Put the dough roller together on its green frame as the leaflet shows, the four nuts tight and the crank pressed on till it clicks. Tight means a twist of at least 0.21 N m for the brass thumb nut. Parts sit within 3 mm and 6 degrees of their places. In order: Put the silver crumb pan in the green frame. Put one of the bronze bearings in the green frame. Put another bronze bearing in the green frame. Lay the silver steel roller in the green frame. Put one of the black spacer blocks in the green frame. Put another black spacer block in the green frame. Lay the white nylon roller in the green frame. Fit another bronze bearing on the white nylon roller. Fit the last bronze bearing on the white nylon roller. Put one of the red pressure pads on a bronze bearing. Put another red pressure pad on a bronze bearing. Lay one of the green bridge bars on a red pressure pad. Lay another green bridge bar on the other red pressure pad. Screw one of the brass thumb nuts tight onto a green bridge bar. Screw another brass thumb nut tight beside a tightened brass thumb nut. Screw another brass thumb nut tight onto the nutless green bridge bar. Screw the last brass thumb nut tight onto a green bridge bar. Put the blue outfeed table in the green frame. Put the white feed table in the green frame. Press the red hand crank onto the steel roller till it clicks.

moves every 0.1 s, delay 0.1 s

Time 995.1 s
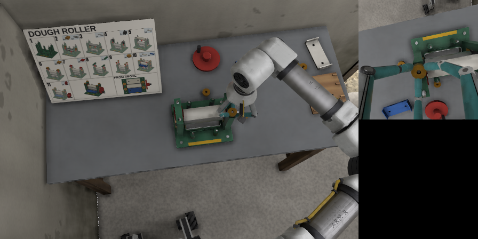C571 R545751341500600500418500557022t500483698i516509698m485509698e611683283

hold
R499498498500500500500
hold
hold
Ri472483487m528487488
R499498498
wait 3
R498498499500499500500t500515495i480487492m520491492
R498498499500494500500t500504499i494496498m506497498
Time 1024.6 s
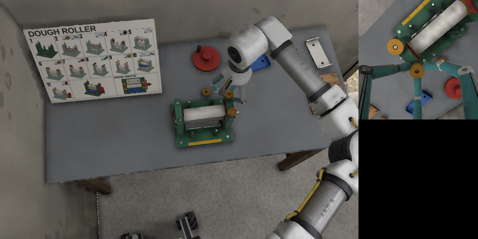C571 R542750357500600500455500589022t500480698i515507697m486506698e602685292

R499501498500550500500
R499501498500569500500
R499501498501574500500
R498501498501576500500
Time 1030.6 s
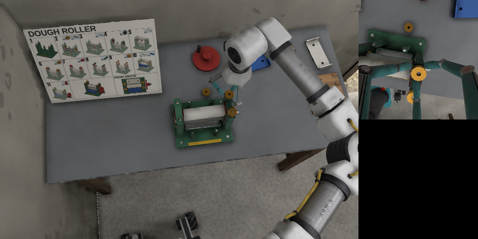C571 R542751357500600500600500501030t500478699i519509698m481510698e602687292

R500499499500424500500m505500499
R499498499500424500500m505500499
R499498499500424500500
R499498499500424500500m503499499
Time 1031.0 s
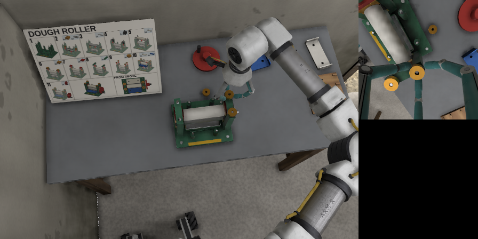C571 R543751357500600500561500579029t500478699i519509698m483510698e602686291

R499498499500425500500t500500499
R499498499500425500500m503498499
R499498499500429500500m501498500
R499498499500449500500
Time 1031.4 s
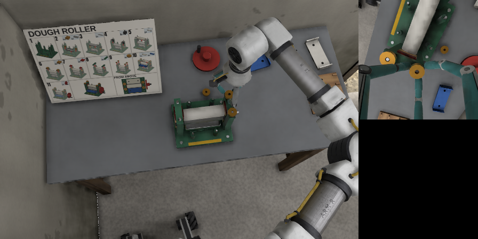C571 R543750357500600500469500595029t500477698i519509698m484508698e602686291

R499498499500473500500
Rm501500500
hold
Rm499500500
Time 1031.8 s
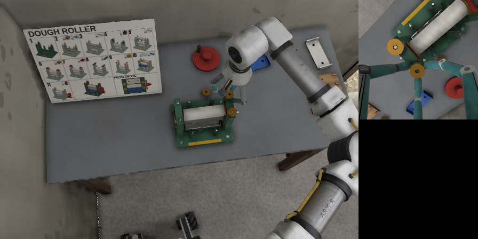C571 R542750357500600500455500590029t500477698i519509698m484508698e602686291

hold
R499499498t500501501i497500501m501500501
R499499497
R499499496500501500500
R499499496500502500500t500503501i498499501m499501501
R499499497500515500500i498499500e502496499
R499499497500538500500t500504500i500499500
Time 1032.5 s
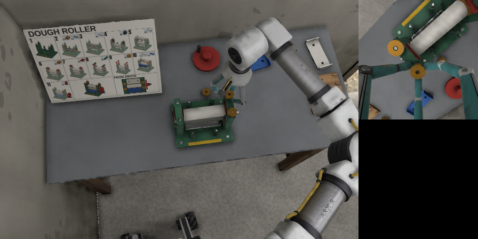C571 R542750357500600500457500590027t500479699i516510700m483510700e603686291

R499498498500559500500t500506498i491495497m510493497
R499498498501571500500t500517494i476487490m525485490
R499498499501575500500t500524490i466483484m533480484
R499498498500576500500t500519493i470488487m528482487
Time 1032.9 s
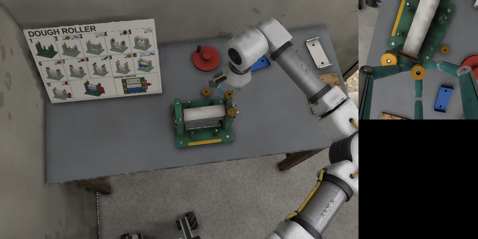C571 R542751356500600500523500597023t500482699i516506699m485510700e603686291

R499498498500576500500t500516494i472491489m524483489
R499498498500576500500t500514495i473493490m522483490
R499498498500576500500i474494490m521483490
R500498498500576500500
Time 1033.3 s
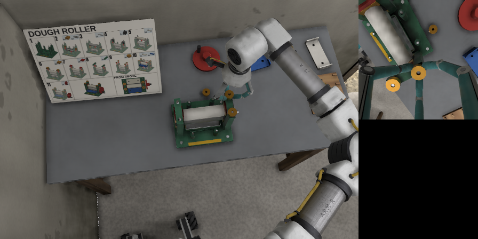C571 R542751356500600500590500543022t500483698i516506699m485511699e603687291

R500497498500576500500t500513496i474494491m521483490e501499499
R499497498501576500500
R499497498501576500500t500514495i472494489m522482489
R499497498500576500500
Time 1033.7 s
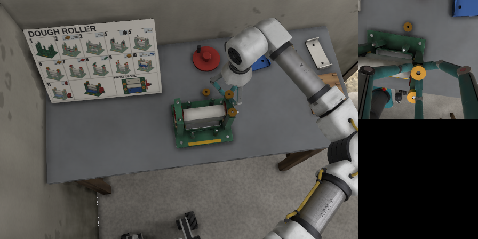C571 R543751356500600500590500456022t500483698i516507699m485510699e603687291

R499497498500576500500i473495490m522483490
R498497498500576500500
R498497497501576500500t500516495i471493489m526483488
R498497497501576500500
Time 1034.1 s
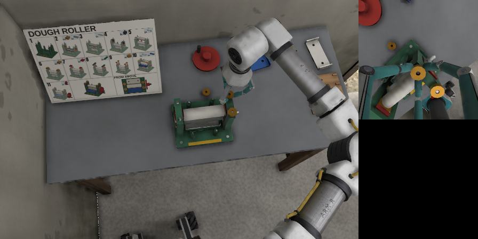C571 R543751356501600500510500400022t500483698i515508699m484509699e602688291

R498497498500576500500e501499499
R497497498500576501500
R497497499500576501500t500515495i472494490m525484489
R497497499501576500500
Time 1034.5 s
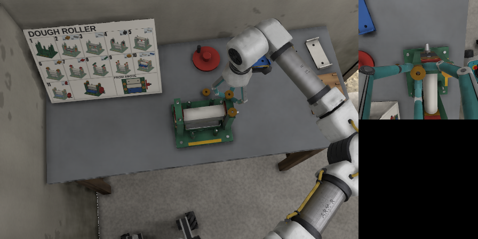C571 R543751356500600500436500423022t500483698i515508699m484509699e603688291

R497497499500576500500
R497497499500576500500
R498497500500576500500
R498497500501576500500
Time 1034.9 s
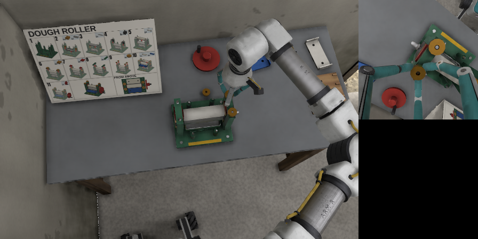C571 R542751356500600500400500502022t500483698i514508699m484509699e602689291

R498497500501562500500i472495490m525485489
R498496500501538500500
R499496500
R499497500500505500500
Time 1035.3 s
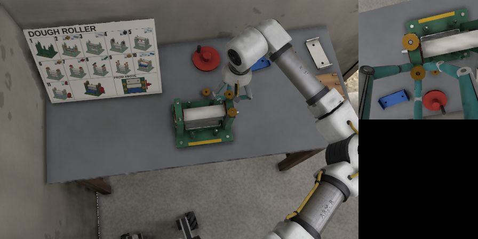C571 R542751356500600500422500563022t500483698i514508699m483509699e602689291

hold
Rt500514496m526486489
Rt500510497i480494493m520489492
Rt500504499i493499498m507496498
R499497500501494500500t500499500i500501500m499500500e501495500
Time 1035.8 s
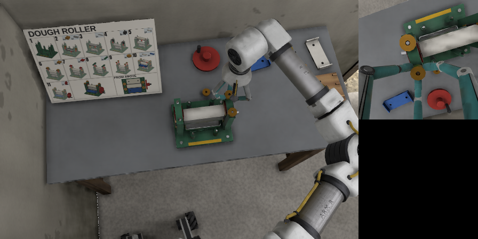C571 R542751356500600500423500564023t500482698i514508699m483509700e602689291

R499497500501473500500i501501500m499501500
R499498500500450500500t500499500i501501500m499501500
R499498500500433500500t500499500i501501500m498502500
R499498500500426500500t500497500i503502500m497502500
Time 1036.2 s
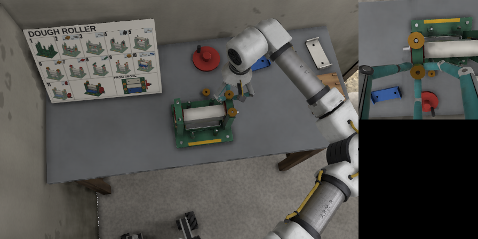C571 R542751356500600500403500523028t500479699i516510700m481510700e602688291

R499498499500424500500i503502500
R500498498500424500500t500497499i503501499
R500498498500424500500t500499500i503501500m499501500
R500498498501424500500
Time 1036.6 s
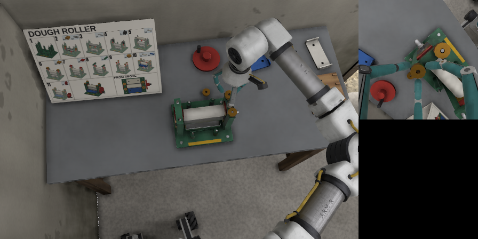C571 R542750356500600500421500438036t500476698i520512699m478512700e602688291

R499498499501424500500t500500501
R499498499501424499500t500499501e501497499
R499499499500424499500i501500500
R499499499500424499500
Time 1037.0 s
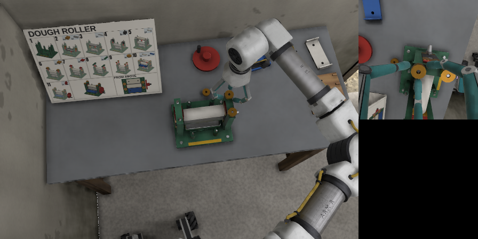C571 R542750356500600500500500400037t500475699i521512699m478513700e602687291

R500499499500424500500
R500498499500425500500
R500498499500425500500
R499498498500424500500
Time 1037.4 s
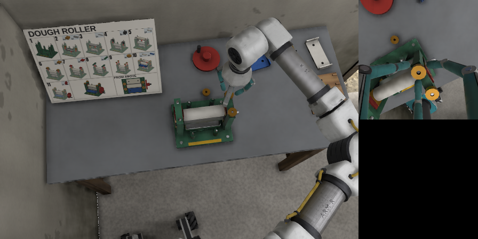C571 R543750356500600500578500437038t500475700i522512699m478513700e602687291

R499499498500424500500e502496499
R499499498500424500500
R500498498500424500500
R499498498500424500500
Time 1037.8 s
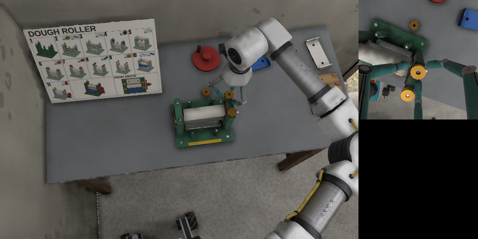C571 R543750356500600500598500522038t500475700i522512699m478513700e603686291

R499498498500424500500
R499498499500424500500
R499498499500424500500
R499498499500424500500
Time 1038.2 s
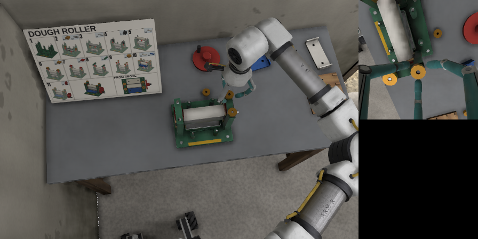C571 R542750357500600500543500590038t500475700i522512699m478513700e603686291

R500499498500424500500
R500499498500429500500e501497499
R500499499500449500500
R499498499
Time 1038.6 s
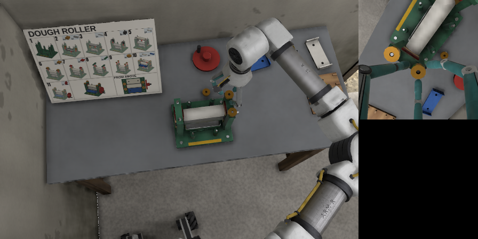C571 R542750356500600500464500593038t500475700i522512699m478513700e603685291

hold
hold
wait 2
Rt500505500i496498500m505497500
hold
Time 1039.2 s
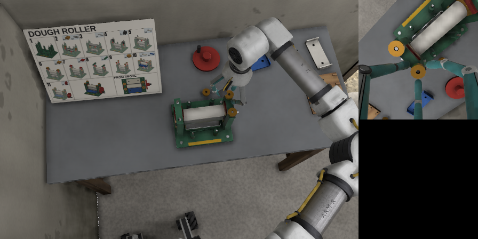C571 R542750356500600500456500590036t500476700i521512699m479512700e603685291

R499498499500501500500t500505500i496498500m505497500
R499498499500506500500t500504500i496498500m504498500
R499498498500527500500t500507498i492495498m509495497
R499499498501550500500t500513495i485491494m517490493
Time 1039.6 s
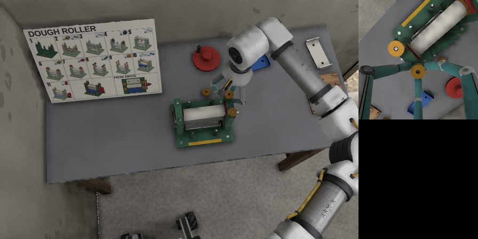C571 R542750357499600500460500592027t500480700i517510700m483510700e603685291

R499499498500567500500t500511496i487493495m514490494
R498498498500573500500i487493495m514490494
R498498498500575500500t500513496i484492494m516488493
R498499498500576500500t500515495i481490492m520486491
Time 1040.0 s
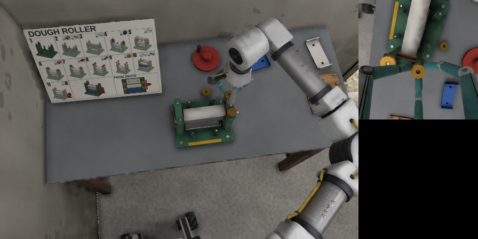C571 R543750356500600500535500594024t500482699i516509699m484510699e603686291

R498499498500576500500t500517494i479488491m522485490
R498499498500576500500t500519494i477486490m525483489e500500500
R498499498500576500500t500519493i476485489m526483488
R499499499500576500500m526482488
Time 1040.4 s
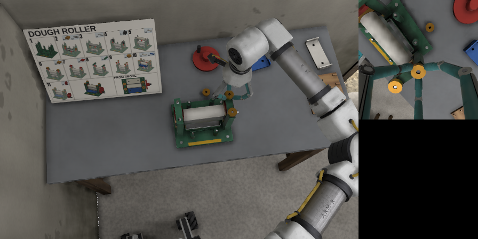C571 R543750356500600500595500531023t500483698i515509699m484510699e603686291

R499499499500576500500m526483488
R499499499500576500500i474485489
R499498499500576500500t500519493i474484488m527483487
R499498498500576500500e501500499
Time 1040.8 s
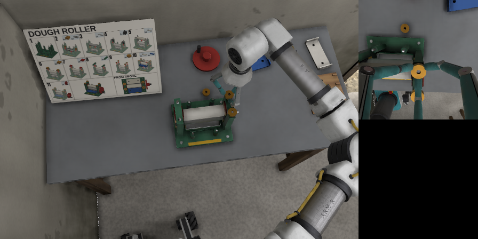C571 R542750356500600500584500445023t500483698i515509699m485509699e602687291

R499498498500576500500
R499498498501576500500t500520493i472484487m528483487
R499498499500576500500t500522493i471484487
R499498499500576500500t500522492i470484486m529483486
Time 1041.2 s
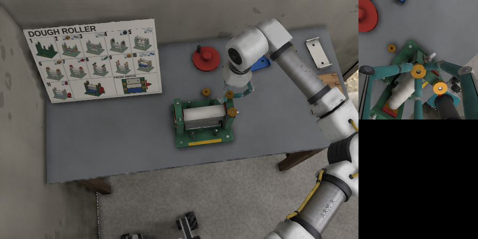C571 R542750356500600500509500400022t500482698i516508699m485508699e603687291

R499498499500576500500
R499498498500576500500i471485487m528483487e501500499
R499497498500576500500
R500497498500576500500
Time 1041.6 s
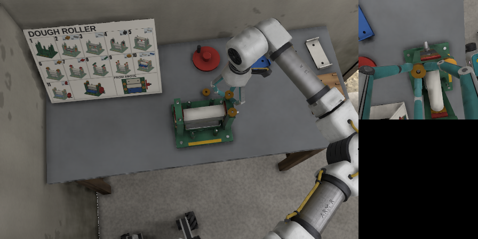C571 R542750356500600500428500431022t500482698i516509699m485508699e602688291

R499497498500576500500
R499497498500576500500
R499497498500576500500
R498497498500572500500t500521493i472484487m529485487
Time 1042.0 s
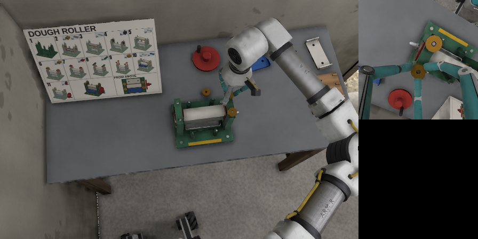C571 R542750356500600500401500514022t500483698i515509699m485508699e602689291

R498497498500551500500
R498497498501527500500
hold
hold
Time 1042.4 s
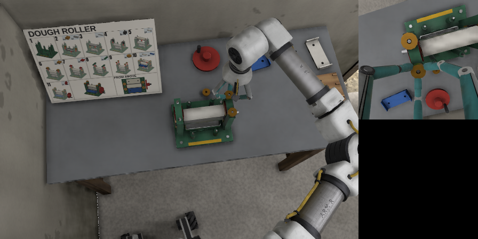C571 R542750356500600500423500564022t500482698i515509699m485508699e602689291

R498497498500500500500
hold
Rt500511497i486492495m515492495
R498498497500498500500t500499500i500500501m500500501
R498498497500485500500i501500500m499500500e502496499
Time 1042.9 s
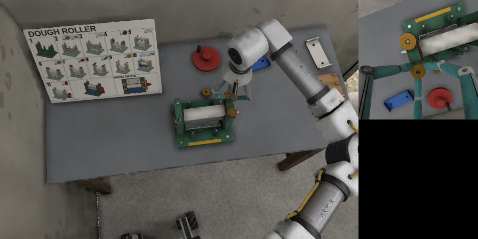C571 R542750356500600500424500565024t500481699i516509699m484509700e602689291

R499498498500461500500t500499500i501501500m499500500
R500498499500440500500t500499500i502501500m500501499
R500499499500429500500t500498500i503501500m500501499
R500499499500425500500t500497499m498502499
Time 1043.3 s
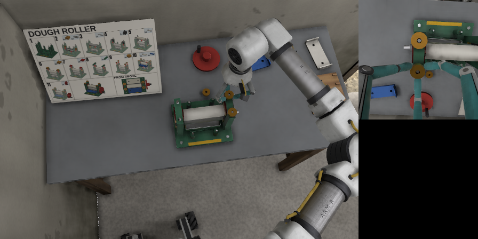C571 R542750356500600500400500502030t500478699i519510699m482510699e602688291

R499499499500424499500t500497500i502501500
R499499498501424499500t500499500
R499499498501424500500t500499501i502501500m498501501
R499499498500424500500t500499501i502501500m498501501
